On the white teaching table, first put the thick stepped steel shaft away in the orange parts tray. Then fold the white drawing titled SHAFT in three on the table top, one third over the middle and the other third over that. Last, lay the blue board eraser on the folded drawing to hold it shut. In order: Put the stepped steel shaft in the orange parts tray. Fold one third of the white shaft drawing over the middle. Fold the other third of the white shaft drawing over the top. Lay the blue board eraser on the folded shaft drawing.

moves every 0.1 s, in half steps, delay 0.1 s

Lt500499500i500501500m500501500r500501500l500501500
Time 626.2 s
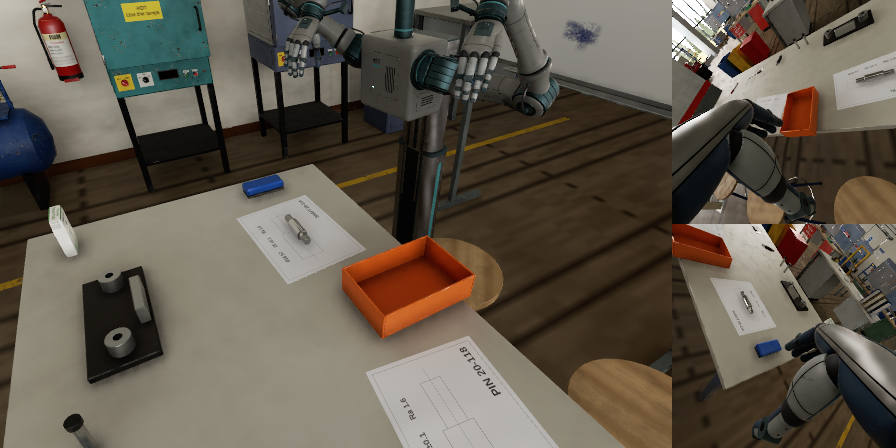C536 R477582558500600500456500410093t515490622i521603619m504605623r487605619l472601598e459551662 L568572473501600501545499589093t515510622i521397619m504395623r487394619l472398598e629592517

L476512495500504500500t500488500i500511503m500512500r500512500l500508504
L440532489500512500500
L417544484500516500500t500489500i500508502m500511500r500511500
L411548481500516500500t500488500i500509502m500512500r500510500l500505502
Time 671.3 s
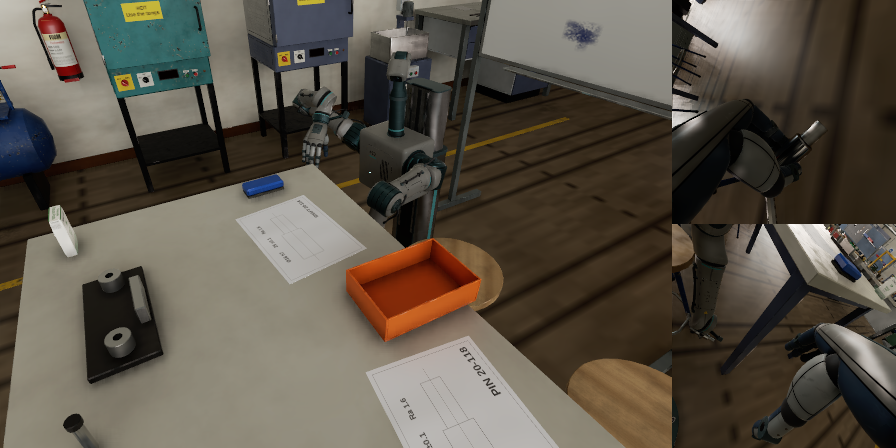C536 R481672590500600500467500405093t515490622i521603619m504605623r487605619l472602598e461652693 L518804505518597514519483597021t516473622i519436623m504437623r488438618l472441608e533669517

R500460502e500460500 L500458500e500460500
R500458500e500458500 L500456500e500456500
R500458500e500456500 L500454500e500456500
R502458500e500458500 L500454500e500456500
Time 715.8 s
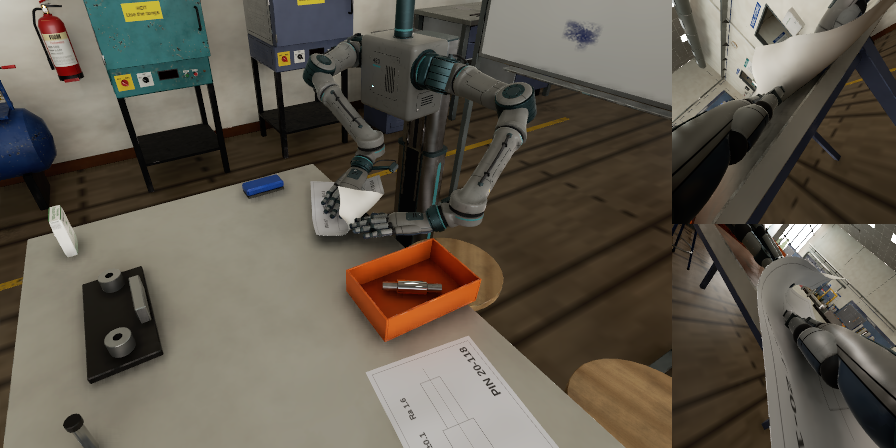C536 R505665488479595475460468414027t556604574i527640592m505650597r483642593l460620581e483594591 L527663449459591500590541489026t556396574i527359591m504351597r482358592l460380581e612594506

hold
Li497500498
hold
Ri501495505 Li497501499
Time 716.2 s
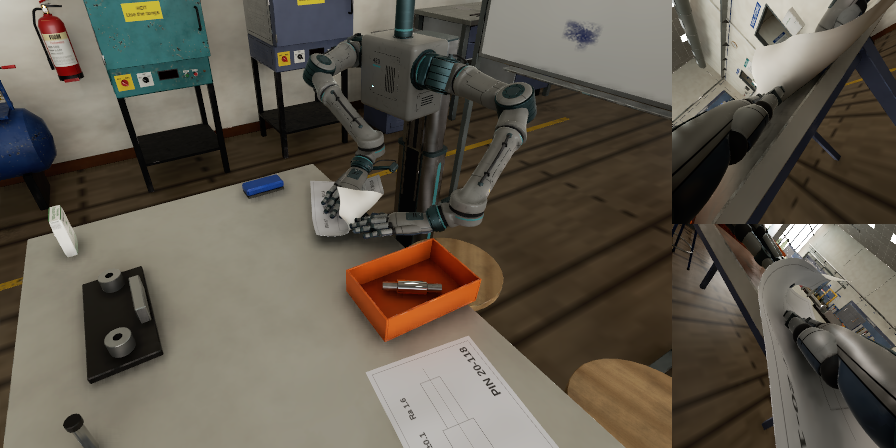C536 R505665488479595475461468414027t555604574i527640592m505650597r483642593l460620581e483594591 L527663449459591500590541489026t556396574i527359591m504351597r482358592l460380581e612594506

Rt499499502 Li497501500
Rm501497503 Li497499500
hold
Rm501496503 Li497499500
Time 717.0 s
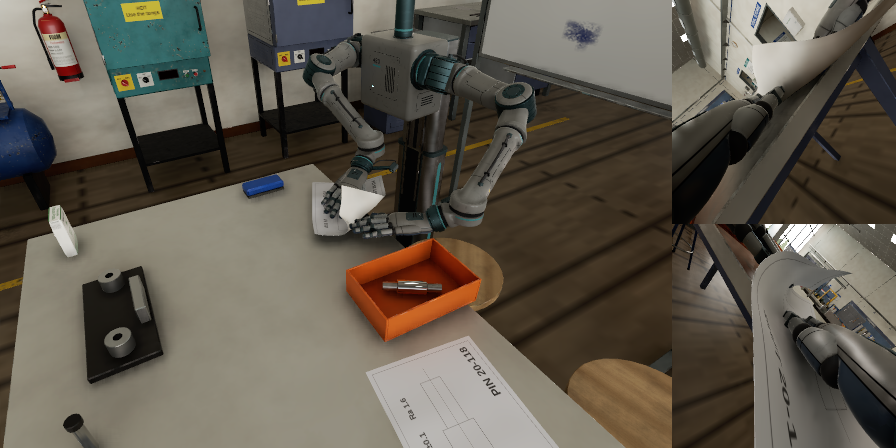C536 R505665488479595475461468414027t555603575i526640592m504649597r483642593l460620581e483594591 L527663449459591500590541489025t556396574i525361593m504351597r482358592l460380581e612594506

Rt496500501 Li499499499
Rt495501501
Rt494501501i502495506
Rt495501501 Li500499499
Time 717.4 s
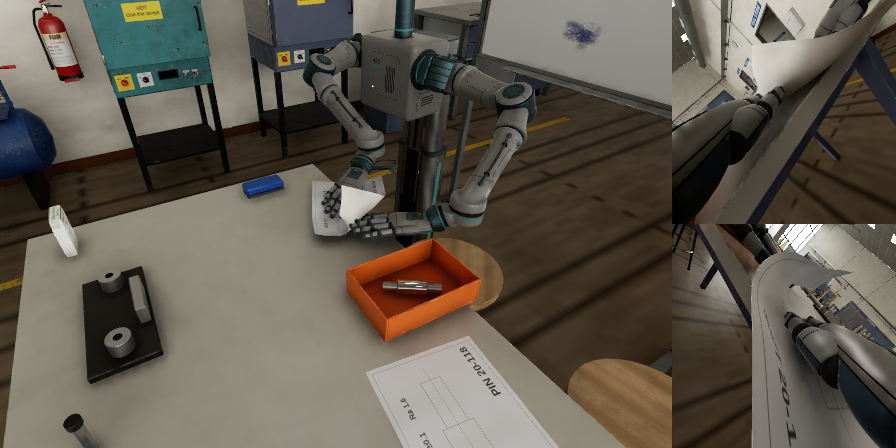C536 R505665488479595475461468414026t553604575i526640592m504650597r483642593l460620581e483594591 L527663449459591500590541489025t556396574i526360593m504351597r482358592l460380581e612594506

Rt496501501i502495506
Li500499499
Li500500499
Rt499500500 Li501500499
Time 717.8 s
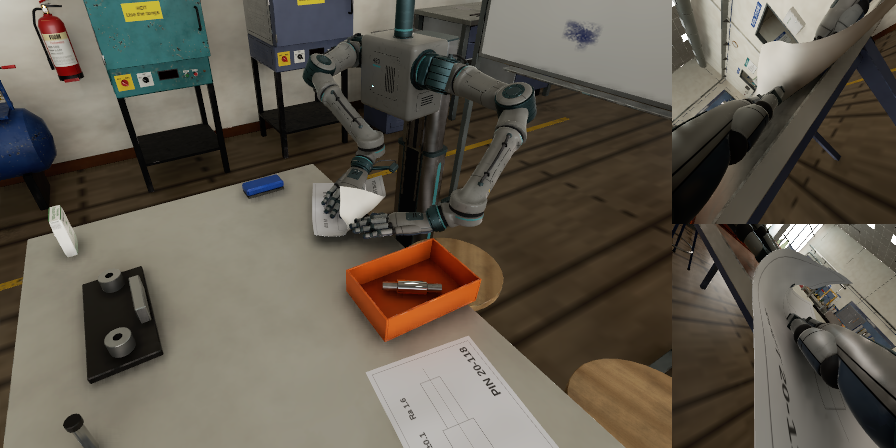C536 R505665488479594475461468414025t549605575i526641592m504650596r483642593l460620581e483594591 L527663449458591500590541490026t556396574i526359592m504351597r482358592l460380581e612594506

Rt501500500
Rt500500499
Rm501497505
Rt503500500i502494507
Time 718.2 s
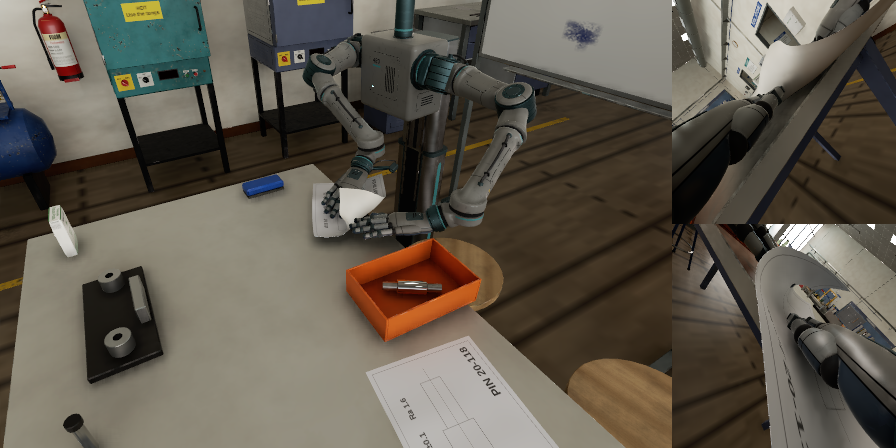C536 R505665488479594475461468414025t549605575i527641592m504650596r483642593l460620581e483594591 L527663449459591500591541490026t556396574i527359591m504351597r482358592l460380581e612594506

Rm501496505
Rt505499500m501496504
Rt505498500m501496504
Rt504499500 L508502502500500498500
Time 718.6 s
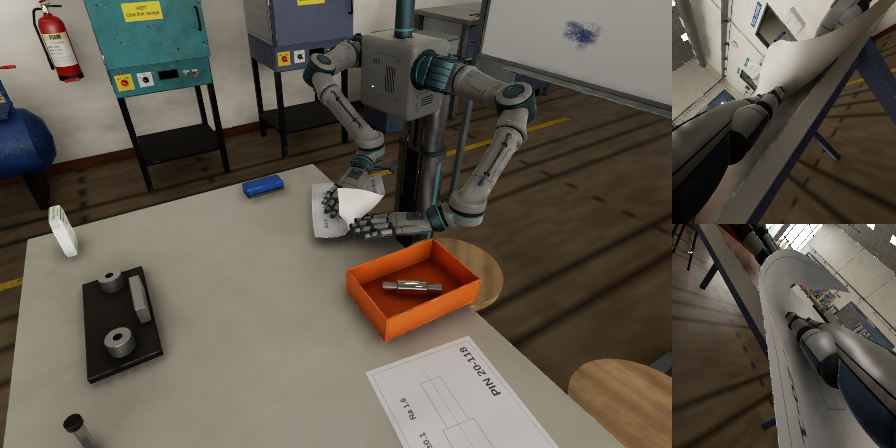C536 R505665488479594474461468414025t553605575i527640592m505650597r483642593l460620581e483594591 L527663449459591500591541490026t556396574i527359591m504351597r482358592l460380581e612594506

L531500512498502492500
L549498520499504490500
Rt498501500 L555496523499504490500
Rt496501500i501493507 L553496527500504492500
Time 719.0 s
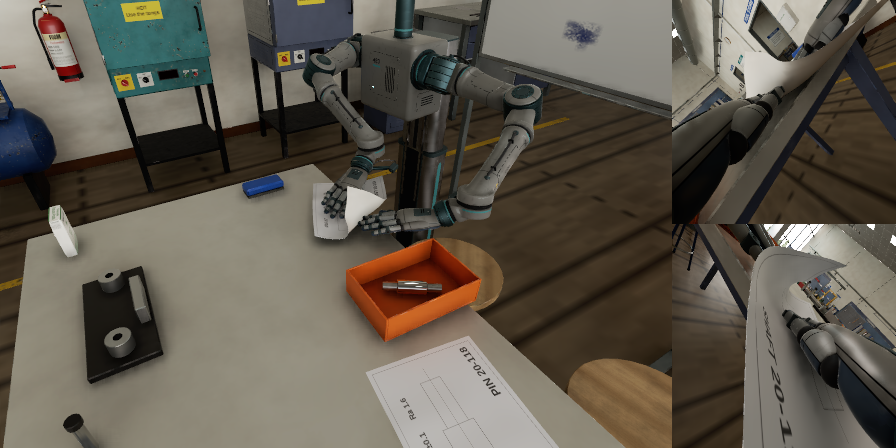C536 R505665488479594474461468414027t557604574i527641592m505650597r483642593l460620581e483594591 L535663452463593500592536488026t556396574i527359591m504351597r482358592l460380581e619596510

Rm500496505 L551496531502504496500
Rt499500500 L546500532504498498500
Rt502499500 L540504536506484498500
Rm500496505 L534506538506472498500
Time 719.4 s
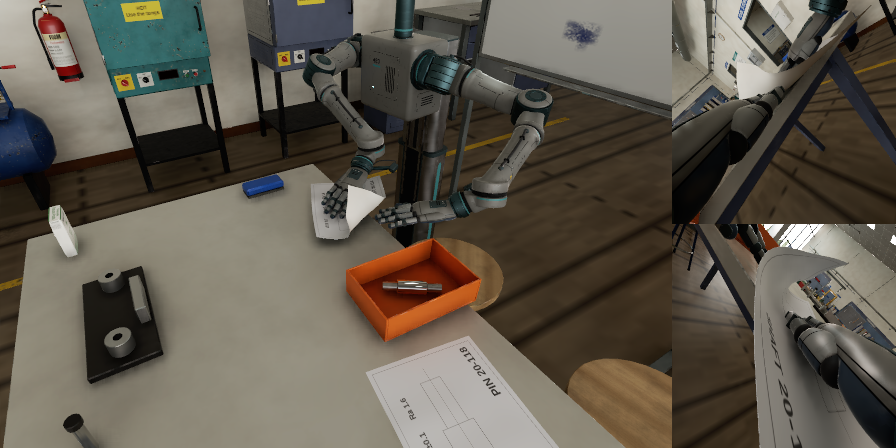C536 R505665488479594474461468414026t553605574i527640592m505650597r483642593l460620581e483594591 L546662459466594501594534489026t556396574i527359591m504351597r482358592l460380581e629602519

L528508537504468500500
Rt501500500 L522518531504474500500
L513538515504486500500
Rm499496504 L506558504
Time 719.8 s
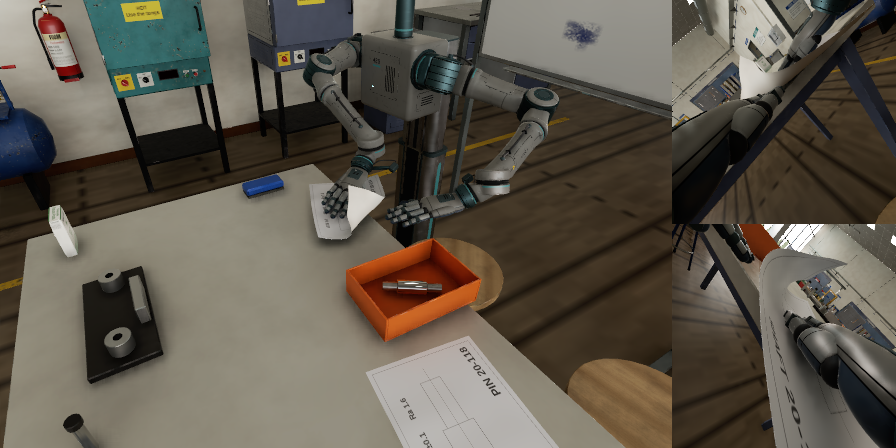C536 R506665488479594475461468414026t555604574i527640592m505650597r483642593l460620581e483594591 L551665467467594497594533510026t556396574i527359591m504351597r482358592l460380581e640606532

L502564500
L500554498
L500528498
hold
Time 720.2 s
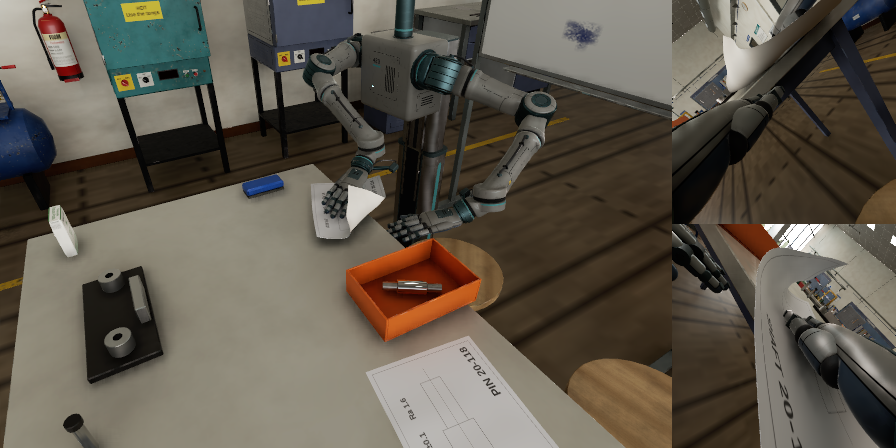C536 R506665488479594474461468414026t555604574i527640592m505650597r483642593l460620581e483594591 L552677467467594497594533510026t556396574i527359591m504351597r482358592l460380581e639608531

L500502500
Rm499497504
hold
Ri502494507
hold
